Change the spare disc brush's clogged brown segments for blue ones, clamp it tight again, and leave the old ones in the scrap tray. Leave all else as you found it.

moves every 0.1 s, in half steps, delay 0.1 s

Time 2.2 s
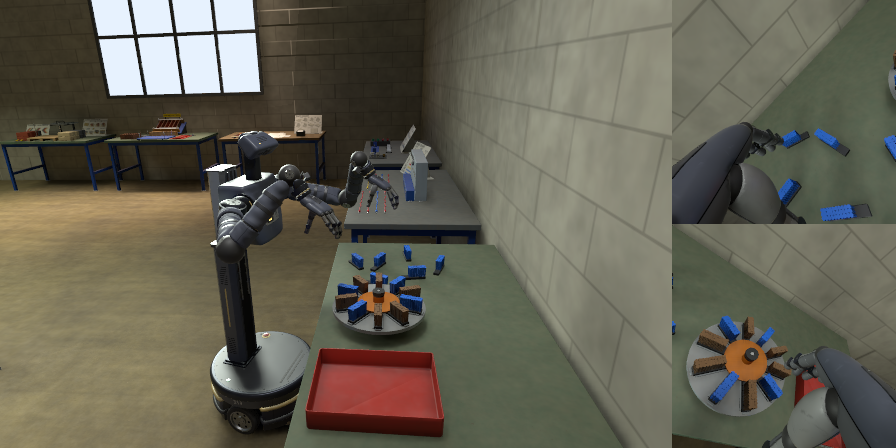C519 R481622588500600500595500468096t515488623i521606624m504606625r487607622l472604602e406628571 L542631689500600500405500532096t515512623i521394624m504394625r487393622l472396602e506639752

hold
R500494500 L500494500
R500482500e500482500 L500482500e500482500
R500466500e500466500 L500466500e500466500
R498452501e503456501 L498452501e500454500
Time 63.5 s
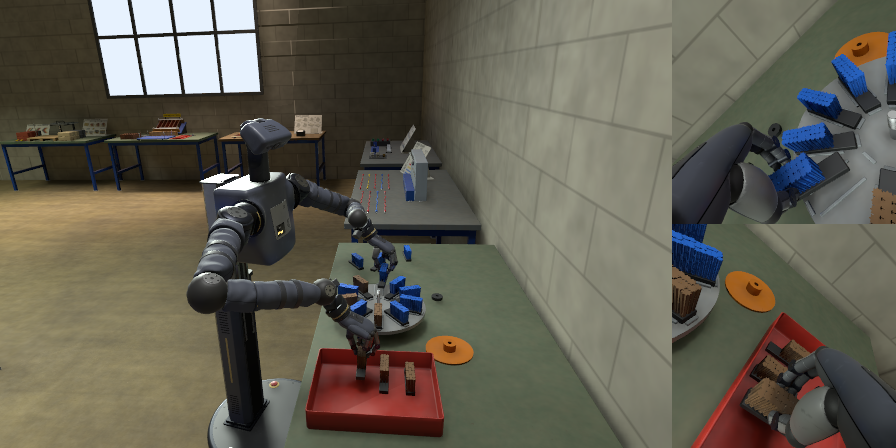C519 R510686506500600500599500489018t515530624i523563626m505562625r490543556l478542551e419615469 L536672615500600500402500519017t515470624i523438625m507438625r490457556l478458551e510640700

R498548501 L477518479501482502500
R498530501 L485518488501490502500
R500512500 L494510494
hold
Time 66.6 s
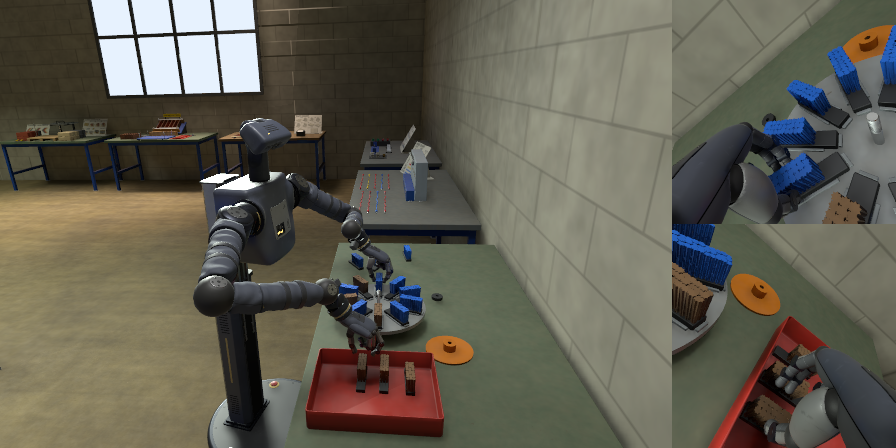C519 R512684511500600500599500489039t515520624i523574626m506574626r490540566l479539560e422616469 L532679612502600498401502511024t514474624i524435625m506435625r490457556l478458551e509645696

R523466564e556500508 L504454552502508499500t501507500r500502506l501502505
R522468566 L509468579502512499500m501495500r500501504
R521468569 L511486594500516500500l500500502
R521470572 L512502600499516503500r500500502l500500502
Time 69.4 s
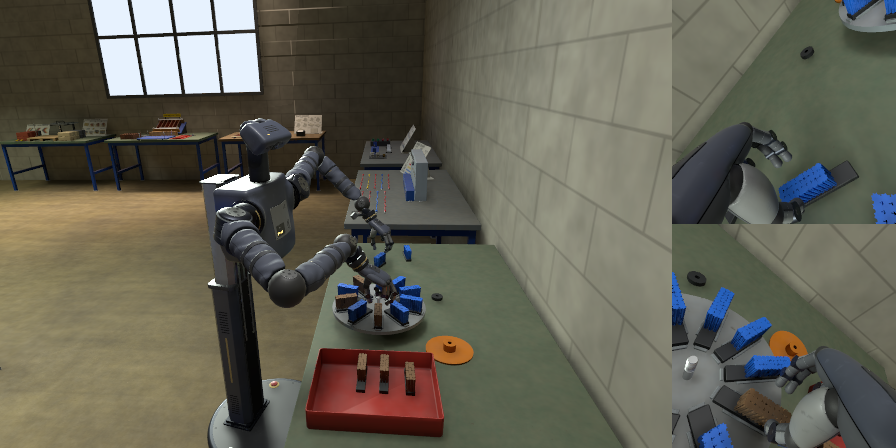C519 R526669554500600500599500489039t515520624i523574626m506574626r490540566l479539560e462620485 L542685698500600500417500556044t515483624i524424625m506423625r490460566l479461559e468584736

R501542497m500502500 L502540496
R501540497i500501500 L503542501
R498534501 L501532502
R499522498 L500520500
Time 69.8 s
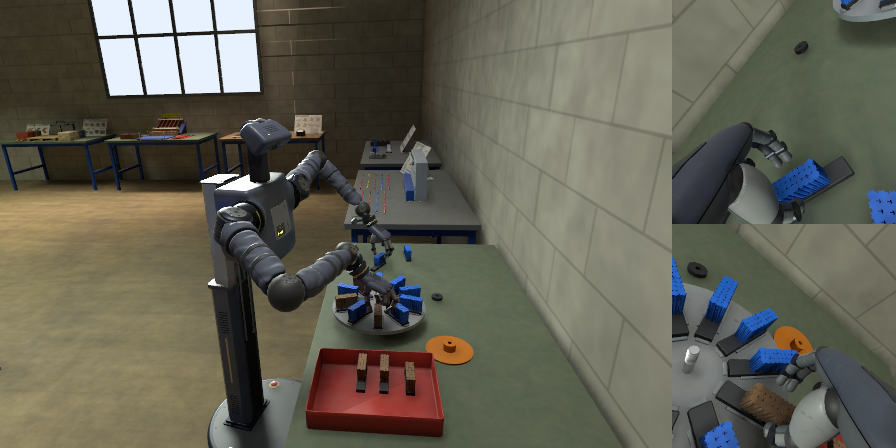C519 R526677553500600500599500489044t515517624i524576625m506576625r490540566l479539560e461624485 L542692697500600500418500557044t515483624i524424625m506423625r490460566l479461559e471589736

L499508498
R499502498
hold
hold
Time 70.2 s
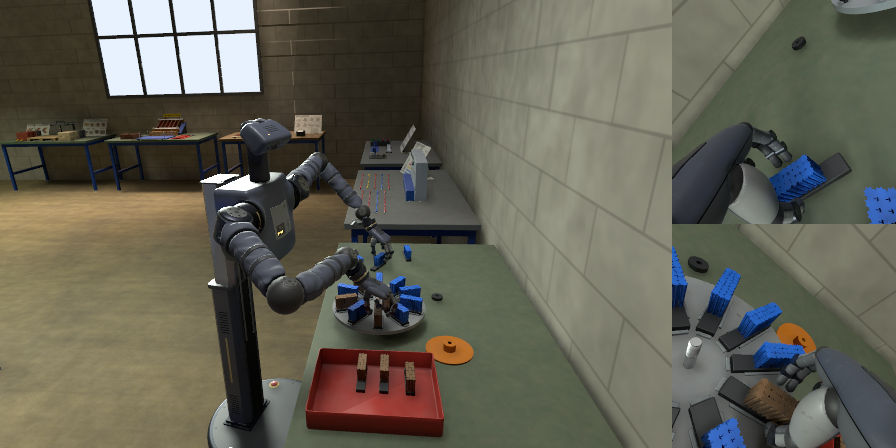C519 R526679553500600500599500489044t515517624i524576625m506576625r490540566l479539560e461625485 L542695697500600500418500557044t515483624i524424625m506423625r490460566l479461559e472591736

hold
Rt500505500i500496500m500495500 Lt500496501i500504500m500504500
Rt500512500i500488500m500488500 L500500500t500488501i500512500m500512500
Rt500512500m500488500 Li500512500m500512500
Rt500511500i500488500m500488500 Lt500488500i500512500m500513500
Rt500504500i500495500m500494500 Lt500495498i500503499m500503499
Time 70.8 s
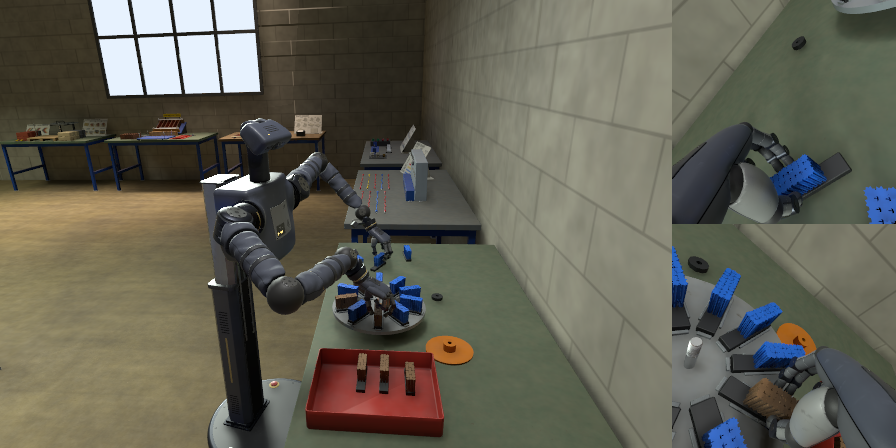C519 R526679553500600500599500489025t515527624i524566625m506566626r490540566l479539560e461625485 L542695697500600500418500557025t515474625i524434626m506433626r490460566l479461559e472591736

Rt500500499i499500500m500499500 Lt501483494i499508497m499507496r500500498l500500498
Rt502515495i499495498m500494496r500500499l500500499 Lt503469487i498514494m499513493r500500497
Rt503529489i498488495m499487493r500500497l500500497 Lt505463483i497518493m499517492l501500497
R500498500t505538483i497482493m499482491 L500494500t505465484i497518493m499517492r500500497
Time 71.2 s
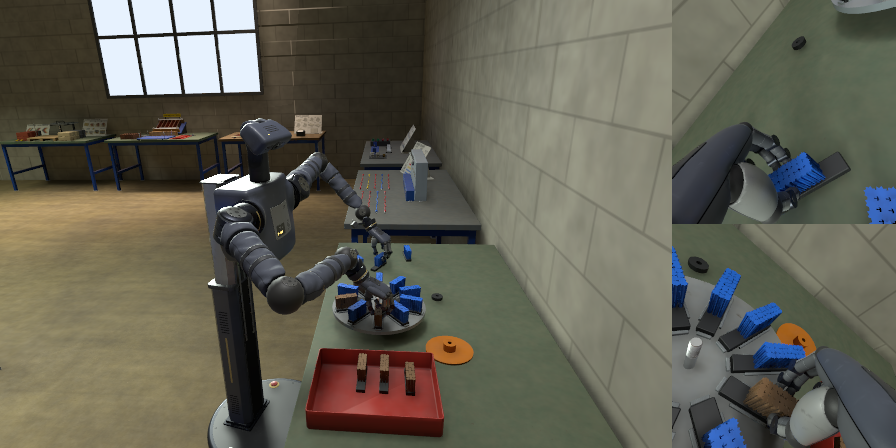C519 R526679553500600500599500489019t515529624i524563625m506563625r490540566l479539559e461625485 L542695697500600500418500557017t515469624i524437625m506437625r490460564l479461558e472591736

R500482500m499482491r500500497 L500472500i497519493m499518492r500500497l501499497
R500464500i497482493m499481491r500500497l501501498 L502444499
R495448491l501501498 L501420497r500500497l500500498
R487442482r500500497l501501498 L500410496t504465484l500500498
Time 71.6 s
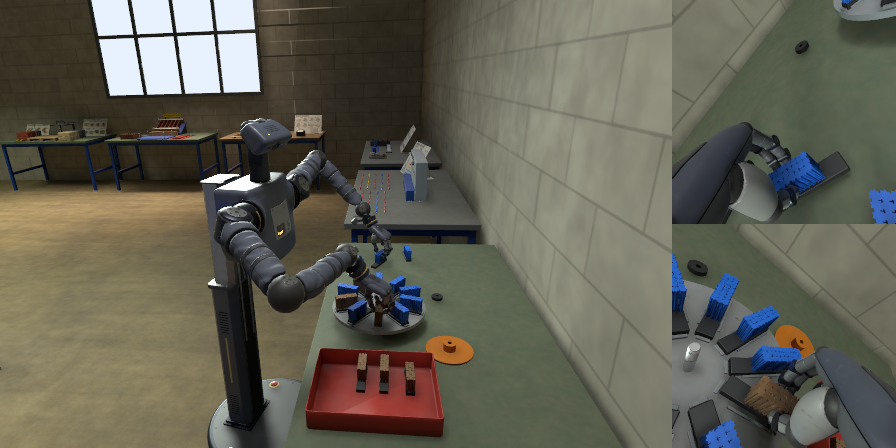C519 R526676553500600500599500489017t515531624i523563625m507562625r490540562l479540557e461624485 L542689697500600500418500557017t515469624i524437625m506437625r490460561l479460555e470587736

R476450465t504535484r500500497l500500498 L498406489500506500500r500500497l500500498
R467466450 L497408476500512500500
R460480438t503534485i499483494m499483492r500501497l500500498 L494422452501524502500t504466485i497518493m499517492r499499498l500499499
R458488432 L488438427499538503500
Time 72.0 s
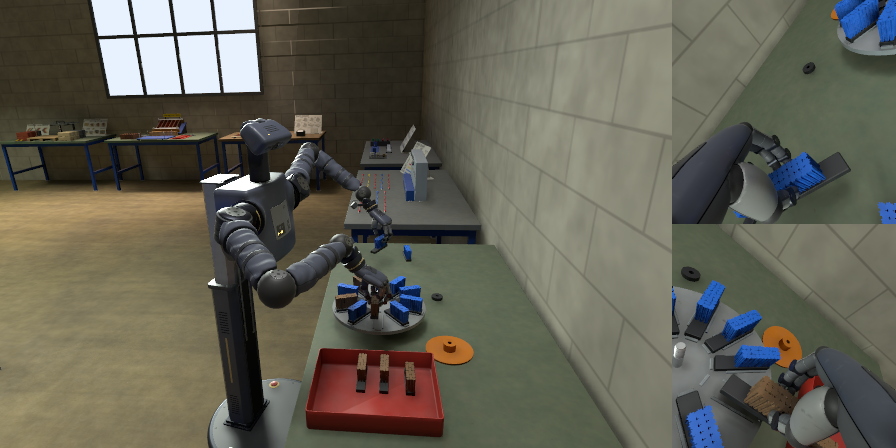C519 R522666546500600500599500489017t515530624i522563625m507562625r490540559l479540554e455618479 L542670695501600500420500561017t515469624i524438625m506437625r491460558l479460553e462578735

R455500431t503533486l500501498 L488458409498548501500e519522505
R455506434t503532486i497485494r499501499 L488474400500554500500t504467485i496517493m499516492r500499499l500499499
R456508433t503531487i497486495m497484492 L486488396500556500500
R457508430t503530488m497484493r499501499 L485492392498558501500
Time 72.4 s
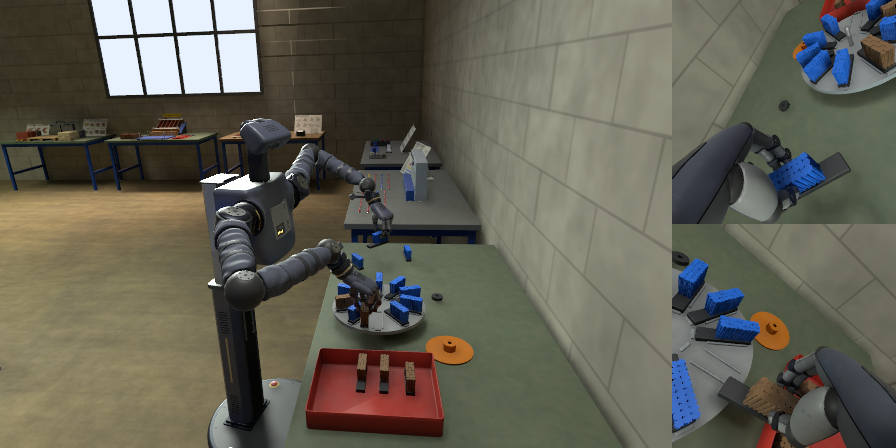C519 R512665532500600500599500489017t515530624i524562625m508562625r490541557l478541552e437614471 L540660677500600501444500583017t515469624i524438625m506437625r490459557l478459552e465582736

R457508430t503529488i498486495m498485493r500502499 L486496389498560501500i498518493r500499499
R457510435 L486498386500560500500t505465484i498519493m499517492
R459512436 L488498388500558500500
R462516439 L486498389498558501500
